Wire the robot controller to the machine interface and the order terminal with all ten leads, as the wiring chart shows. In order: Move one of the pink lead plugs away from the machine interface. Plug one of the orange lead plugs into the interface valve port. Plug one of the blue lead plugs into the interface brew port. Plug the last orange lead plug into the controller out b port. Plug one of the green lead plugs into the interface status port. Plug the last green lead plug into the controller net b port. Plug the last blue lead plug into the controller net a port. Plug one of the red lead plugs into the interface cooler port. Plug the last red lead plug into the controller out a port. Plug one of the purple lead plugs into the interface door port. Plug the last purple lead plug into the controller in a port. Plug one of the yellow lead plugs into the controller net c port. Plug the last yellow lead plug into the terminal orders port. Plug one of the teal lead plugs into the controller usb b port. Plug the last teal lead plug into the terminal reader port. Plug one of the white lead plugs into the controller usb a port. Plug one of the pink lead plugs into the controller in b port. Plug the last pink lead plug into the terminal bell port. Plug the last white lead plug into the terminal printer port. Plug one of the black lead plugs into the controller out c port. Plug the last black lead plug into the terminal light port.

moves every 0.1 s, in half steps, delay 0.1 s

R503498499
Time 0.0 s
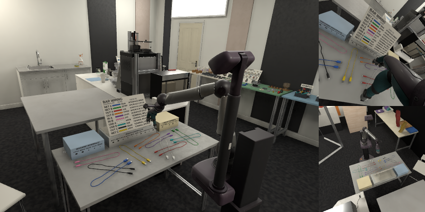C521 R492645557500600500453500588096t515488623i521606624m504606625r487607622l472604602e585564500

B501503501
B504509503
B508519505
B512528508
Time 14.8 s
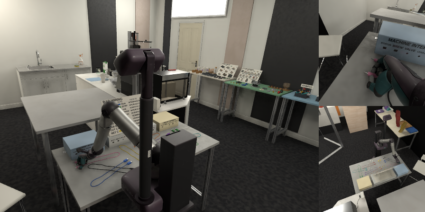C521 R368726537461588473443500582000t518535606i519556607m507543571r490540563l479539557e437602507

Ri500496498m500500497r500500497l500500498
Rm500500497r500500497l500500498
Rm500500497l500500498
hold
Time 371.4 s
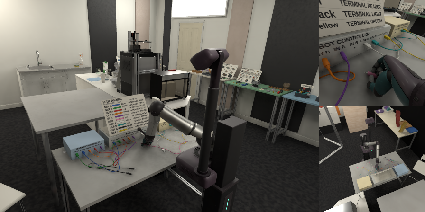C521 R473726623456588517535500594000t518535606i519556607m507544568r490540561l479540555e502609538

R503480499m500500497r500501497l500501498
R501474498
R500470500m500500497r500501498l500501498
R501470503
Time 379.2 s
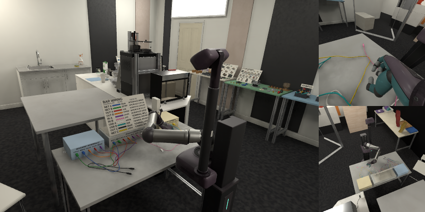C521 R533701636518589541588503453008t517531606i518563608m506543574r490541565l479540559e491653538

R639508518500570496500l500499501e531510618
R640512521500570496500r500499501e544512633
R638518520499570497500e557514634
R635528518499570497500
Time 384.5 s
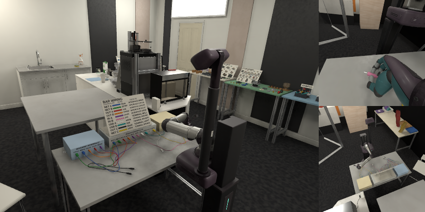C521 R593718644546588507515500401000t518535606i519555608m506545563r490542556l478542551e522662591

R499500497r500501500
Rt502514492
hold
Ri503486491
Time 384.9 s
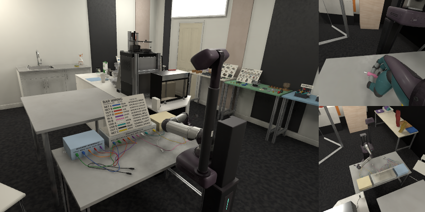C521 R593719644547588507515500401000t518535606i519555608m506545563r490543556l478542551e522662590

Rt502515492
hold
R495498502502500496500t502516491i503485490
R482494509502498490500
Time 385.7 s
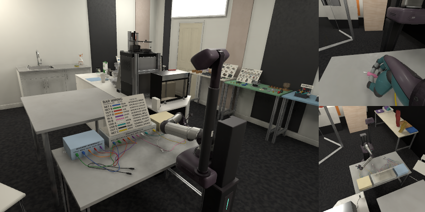C521 R583716650557581515526500404000t518535606i519555608m506545563r490543556l478542551e517666585

R412482556507436485500i503483488
R417484552504430491500
R424486546503428495500e448514427
R429488544501426498500e452512427
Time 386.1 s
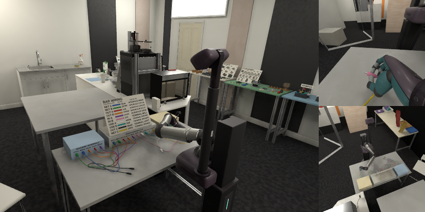C521 R567713661550576541563500422000t518535606i519555608m506545563r490543556l478542550e508668573

R434488542500426500500e458508430
R435488540499426502500e462500434
R438490539499428502500e468494441
R440492538497428503500e473486450
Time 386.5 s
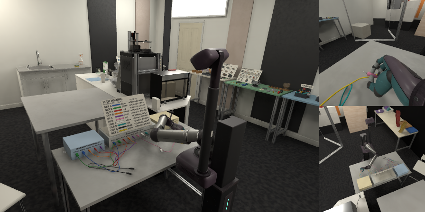C521 R554712669527577558591500458000t518535606i519555608m506545563r490543556l478542550e501668562

R442494539495428502500
R444494540495426502500
R448494542493426501500
R453494540491428500500
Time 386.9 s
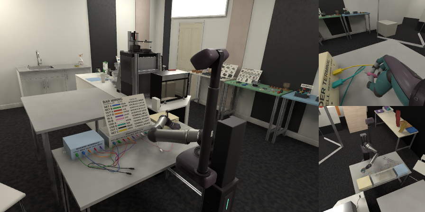C521 R542711677499580561600500503000t518535606i519555608m506545563r490543556l478542550e497662556

R461500537488430497500e501416518
R469506534485430495500e515402540
R477510531481436493500
R481512531480446491500
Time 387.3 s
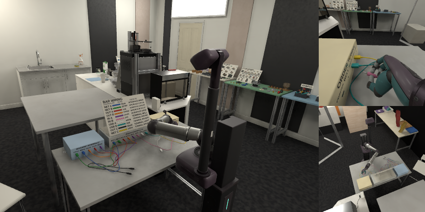C521 R534712682478585547590499544000t518535606i519555608m506545563r490543556l478542550e499646562

R485514528481460489500
R487516523483476490500
R491512515486488491500
hold
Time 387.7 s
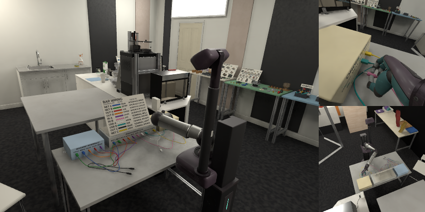C521 R531715686476591533580499560000t518535606i519555608m506545563r490543556l478542550e503640569

hold
hold
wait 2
R497500505
R492500512
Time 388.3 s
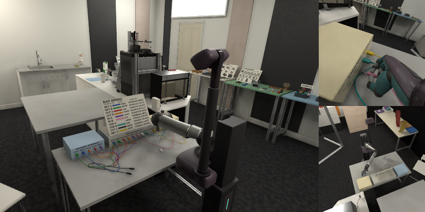C521 R531716687476592532580499561000t518535606i519555608m506545563r490543556l478542550e503641570

R489500515t503518489i503483488
R488500516
R491500514
R493500515
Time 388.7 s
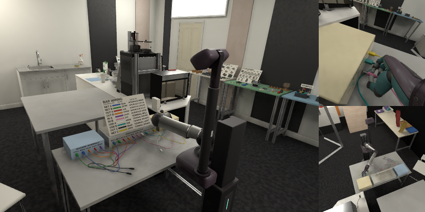C521 R529716689476592532580499560000t518535606i519555608m506545563r490543556l478542550e504643571

R492500512
R493498510
R492498507500500500500
hold
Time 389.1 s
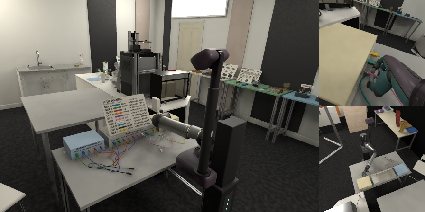C521 R528716691477592532580499560000t518535606i519555608m506545563r490543556l478542550e505645572

hold
hold
hold
hold
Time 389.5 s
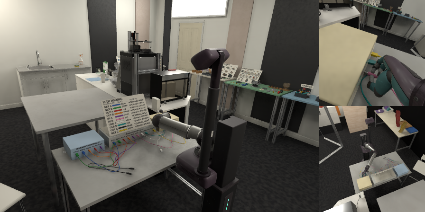C521 R528716691477592532580499560000t517535606i519555608m506545563r490543556l478542550e505645572

hold
hold
hold
hold
R502496496t504520488i504481486
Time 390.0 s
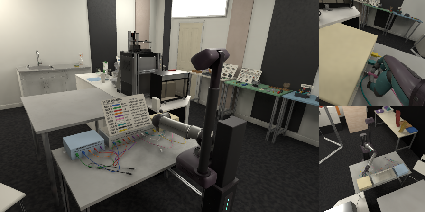C521 R528716691477592532580499560000t517535606i519555608m506545563r490543556l478542550e505645572

R510496487t504523485i505479483
R519496478
R523498473t504523484i505478483
R520498476
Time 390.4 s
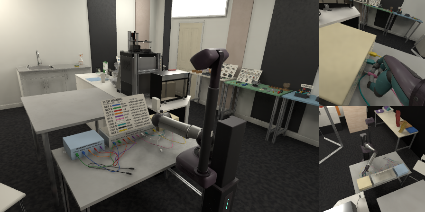C521 R530716689477592532580499560000t517535606i519555608m506545563r490543556l478542550e504642571

R516500481
hold
hold
hold
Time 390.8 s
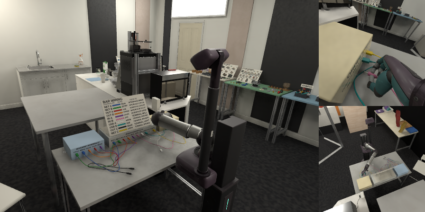C521 R532716686477592532580499560000t517535606i519555608m506545563r490543556l478542550e504640570

hold
R499498502501496503500e503496503
R496498505505492504500e506488507
R492498507507486508500t504522485i505479483
R489498510511484510500t503518489i504483487m500501499r500501499
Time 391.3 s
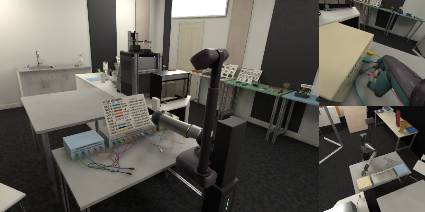C521 R531716687473591533577500564000t517535606i519555609m506545563r490543556l478542550e505638571

R490496513509486509500t503513492i503486490m500501498r500501498l500501499
R491496514508490506500t502511494i502489492m500501499r500501499
R491496514
R492498512i501488492m500500501r500500501l501500501
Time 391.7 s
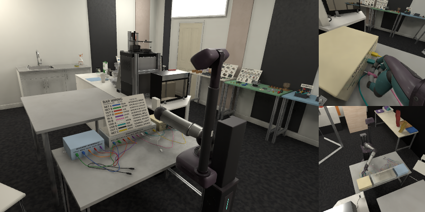C521 R528715690467588535572500569001t518535607i523555609m506546561r490544555l478543550e508631574

R490498511
R491498509
hold
hold
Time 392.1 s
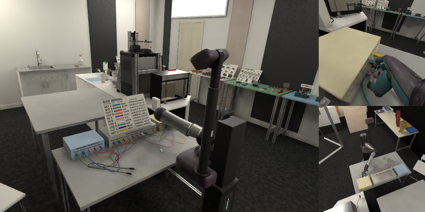C521 R527716691467588535572500569001t517535606i520555608m506546562r490544556l478543551e508634574

R499498502t504514493i501486491m500499501r500499500l500499500
Rt504516491i502484489
Rt505519489i503482487
Rt505521487i504481485
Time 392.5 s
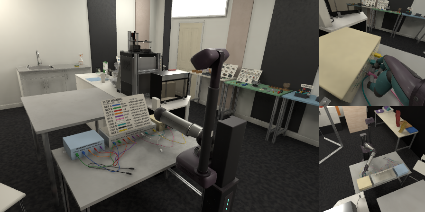C521 R527716691467588535572500569000t517535606i519555608m506545563r490543556l478542551e508634574

Rt505523486i505480484
Rt505524485i506479483
hold
R505498494
R513498486
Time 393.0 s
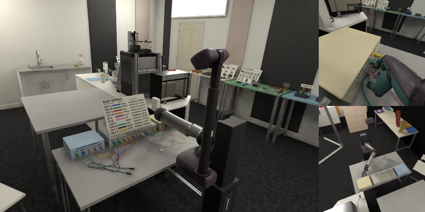C521 R527716691467588535572499569000t518535606i519555608m506545563r490543556l478542551e508633574

R519498478
R523500473e509468500
R520498476e509470500
R515498483e508478502
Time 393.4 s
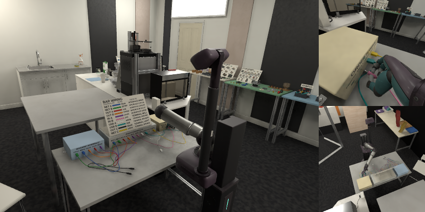C521 R530716687467588535572500569000t519536606i519555608m506545563r490543556l478542551e509627574

R509498491e504488500
Re502498501
Re499506502
hold
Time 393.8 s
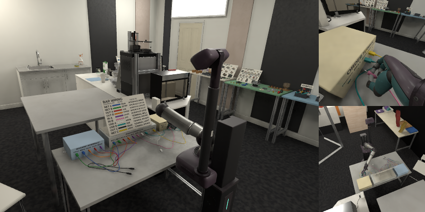C521 R531716686467588535572500569000t519536607i519555608m506545563r490543556l478542551e510626574

hold
R500498500495498497500
R501498503492498494500
R499498506488500488500
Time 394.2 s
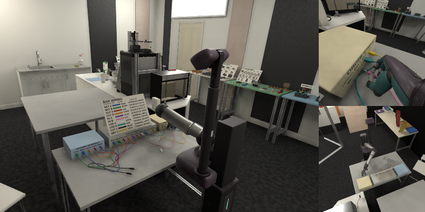C521 R531715686468589533572500570000t520536607i519555608m506545563r490543556l478542551e509628574

R499500506485500484500
R497498505483500483500
R497498505483500483500t502523484
R497500507483500483500
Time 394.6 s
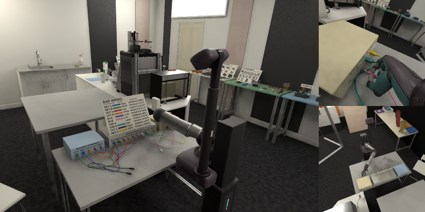C521 R530716687477594524572500569000t520536607i519555608m506545563r490543556l478542551e506637573

R497502507483500483500
R498500510486500487500
R497500512489500490500
R494498513492500494500e509526515
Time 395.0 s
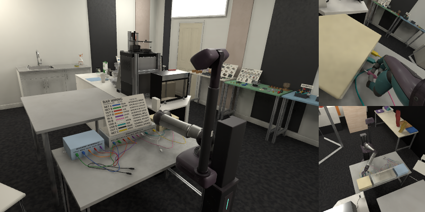C521 R530716689486598516572500569000t520536607i519555608m506545563r490543556l478542551e507642575

R490500511
R490500511
R492500512
R496500509
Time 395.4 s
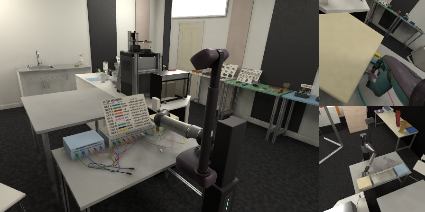C521 R528717690487598513572500569000t519536607i519555608m506545563r490543556l478542551e508645577

hold
hold
hold
hold
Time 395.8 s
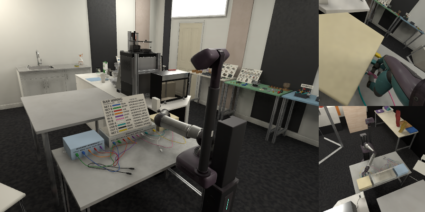C521 R528717691487598513572500569000t518536607i519555608m506545563r490543556l478542551e508645577

hold
hold
hold
hold
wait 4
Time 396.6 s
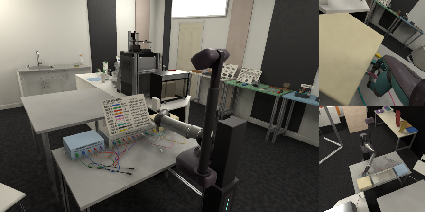C521 R528717691487598514572500569000t517536607i519555608m506545563r490543556l478542551e508645577

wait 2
R495498502
R495496502
hold
Ri506478482
R493496506502500501500
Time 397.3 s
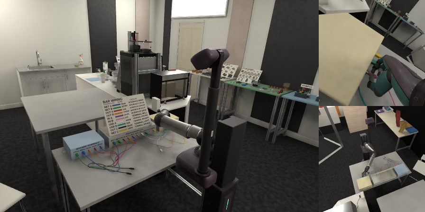C521 R528716691487598513572500569000t517536607i519555608m506545563r490543556l478542551e508645577

R490496507502502501500
R487496509502504501500
R484496510500506500500
R483496512
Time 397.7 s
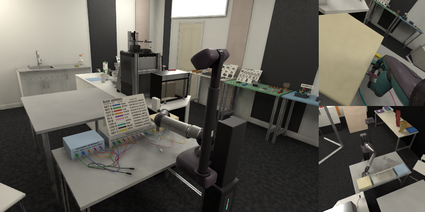C521 R528716691488598514574500567000t516536607i519555608m506545563r490543556l478542551e508647577

R482496516501504503500
R481494518t506523483i505478482
R479496517
R479496517
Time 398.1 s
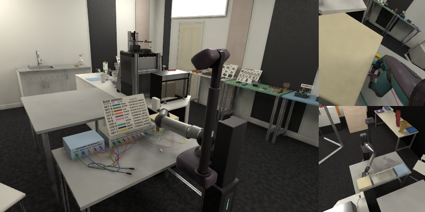C521 R528716692488598514576500565000t512536606i519555608m506545563r490543556l478542551e509647579

hold
hold
hold
hold
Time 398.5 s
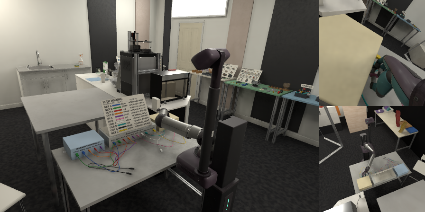C521 R527715693488598515576500565000t510537605i519555608m506545563r490543556l478542551e510648579

hold
R488500503500498500500
Rt514521486i504481485
hold
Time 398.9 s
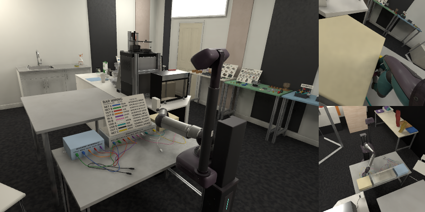C521 R525716694488598515575500566000t506539604i520552607m506545563r490543556l478542551e510648579

hold
hold
hold
R502498496
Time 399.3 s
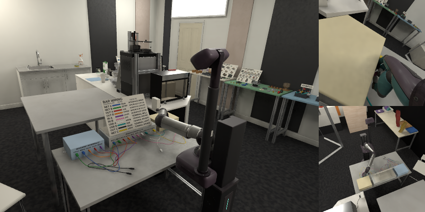C521 R525716694488598515575500566000t506539604i520552607m506545563r490543556l478542551e510648579

R503498495
R506498492t516519488i504483487
R509498491t515515491i503487490m500501499r500501499l500501500
R510498489t515511494i502491493m500501498r500501498l500501499
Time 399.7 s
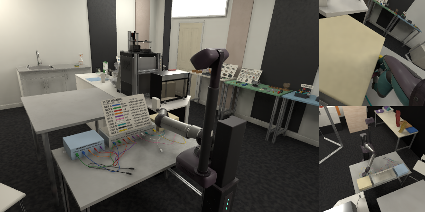C521 R525716693488598515575500566000t506538604i519552607m506545563r490543556l478542550e509647578

R510498489t514509495i501493495
R508498488t513510495m500499500r499500500l501500500
R508498488t509513493i502489493
R510498487t506515491i503486491m500500501
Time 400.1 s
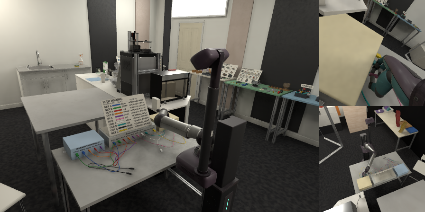C521 R527716691488598515575500566000t516535606i519556608m506545562r490544555l478542550e508646577

R514500484t504516491i503485490
R515500483
R515500483i503484489
Rt503517490
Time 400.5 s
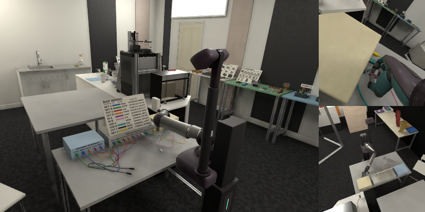C521 R529716689487598515575500566000t516536606i519555608m506545562r489544555l478542550e507645575

R507498494
Rt503518489i504483488
hold
hold
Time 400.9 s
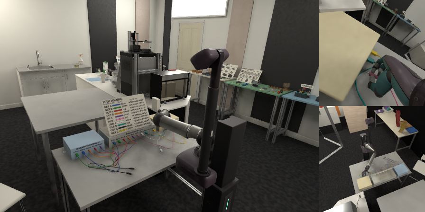C521 R530716688488598515575500566000t515536606i519555608m506545562r489544555l478542550e506644575

R508498493t502515492i503485490
R517496483502500501500t502513493i503487491
R526496468505500504500t502512494i503488492
R536494455509502509500t502511495i502489493e484464468
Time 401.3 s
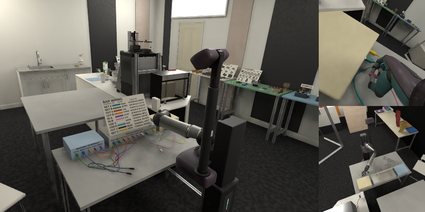C521 R532715686487598516575500566000t515536606i519555608m506545562r489544555l478542550e505642573

R541496449518504517500t502510495e486448465
R542498447526504521500e496430471
R540510452528504524500e517412492
R536524460527504522500t502511494i503488492e554388527
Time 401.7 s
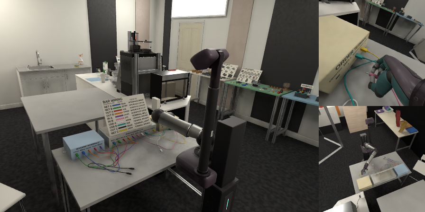C521 R538715677475593529576500565000t514535606i519555608m506545562r489544555l478542550e505630568

R530540470518506513500e594384559
R520548481t501511494e618400583
R505542494504500502500
R501534498
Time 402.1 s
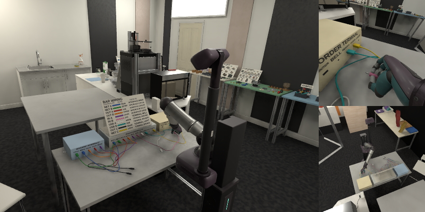C521 R541723674471588537578500563000t514535606i519555608m506545562r489544555l478542550e521612580

R499520497
R499508497
hold
hold
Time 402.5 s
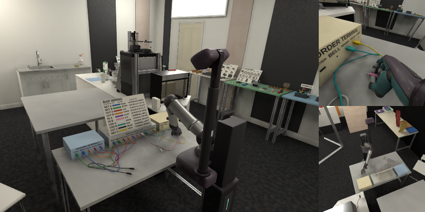C521 R541725674471588537578499563000t513536605i519556608m506545562r489544555l478542550e524612582

Rt501509496i502489493
Rt500504498i501495497
Rt500499500i499501500
Rt501497500i496503500
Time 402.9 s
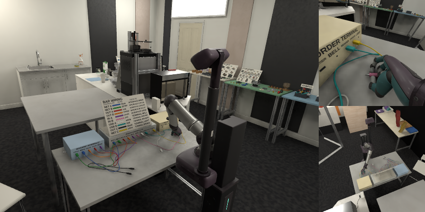C521 R541725674471588537578499563000t512535606i520556608m506545562r489544555l478542550e524612582

Rt501495501i499505500
Rt502490500i498511499m500499504r500498504l500500502
Rt503490501m500499506r500499503l501498505
Rt504490501i498506499r501498507l501497506
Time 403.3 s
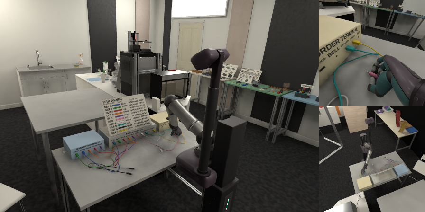C521 R541725674471588537578500563013t515527605i518566608m506544566r489542558l478542552e524612582

Rt504494501i500501500m500500506r500499503l500499503
R501492498i500499500m500500506l501498503
R503482497t500503500m500499505r500500502l501499503
R509468491t499506500m500499503r500501503
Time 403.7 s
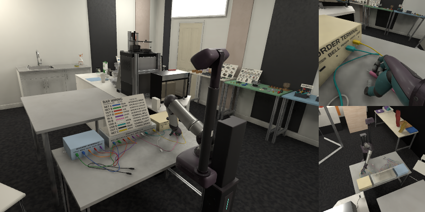C521 R541724674471588537578500563019t518522606i517567607m506544573r490541562l479539557e524611582

R518460484t499506500r500500502
R524462476r500500502l500500501
R528468469l500500501
R524478472
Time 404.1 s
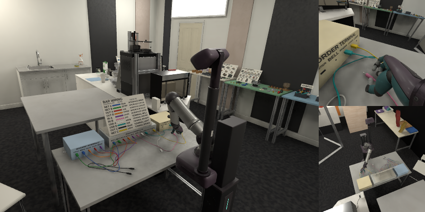C521 R545718670471588537578499563012t517528606i517567607m506543574r490541565l479539559e529603580

R515484476r500499501
R509492485
Rr500499501
hold
